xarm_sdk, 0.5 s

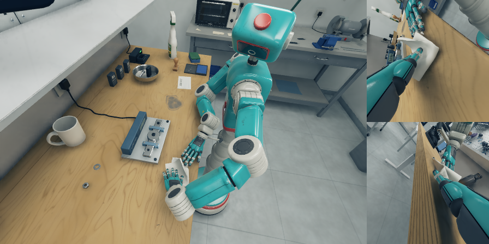R 180 255 951, 13 28 -95, 37 87 31, 20, tips 37 69 49, 18 95 64, 3 102 67, -12 97 63, -27 81 56. L 238 407 970, 19 1 -98, -21 98 -3, 20, tips 37 -69 49, 21 -96 63, 7 -102 66, -12 -97 63, -26 -81 56. Camera 201 623 1550, 7 -68 -73, -98 -17 6
right.set_servo_cartesian([179.7, 254.7, 951.1, 161.8, 0.2, 156.7])
right.set_gripper_position(267)
right.move_thumb(36.8, 68.5, 49.1)
right.move_index(17.6, 95.0, 63.9)
right.move_middle(2.7, 101.8, 66.9)
right.move_ring(-11.8, 96.9, 63.1)
right.move_little(-26.6, 81.4, 55.9)
left.set_servo_cartesian([237.9, 407.0, 969.9, -178.4, 10.8, -167.6])
left.set_gripper_position(272)
left.move_thumb(36.6, -68.7, 49.0)
left.move_index(20.8, -95.5, 62.9)
left.move_middle(7.2, -102.2, 65.8)
left.move_ring(-11.8, -96.7, 63.3)
left.move_little(-26.4, -80.9, 56.1)

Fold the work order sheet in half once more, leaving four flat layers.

right.set_servo_cartesian([179.6, 254.3, 948.0, 162.9, 0.3, 156.8])
right.set_gripper_position(67)
right.move_thumb(36.6, 68.8, 49.7)
right.move_index(17.4, 93.5, 64.4)
right.move_middle(4.7, 87.7, 79.1)
right.move_ring(-11.8, 96.6, 63.6)
right.move_little(-26.7, 81.4, 56.0)
left.set_servo_cartesian([248.2, 416.3, 967.3, -179.4, 11.1, -170.6])
left.set_gripper_position(69)
left.move_thumb(35.9, -68.9, 49.1)
left.move_index(20.3, -90.9, 66.9)
left.move_middle(-0.1, -94.1, 73.8)
left.move_ring(-11.8, -97.7, 62.7)
left.move_little(-26.4, -80.8, 56.2)
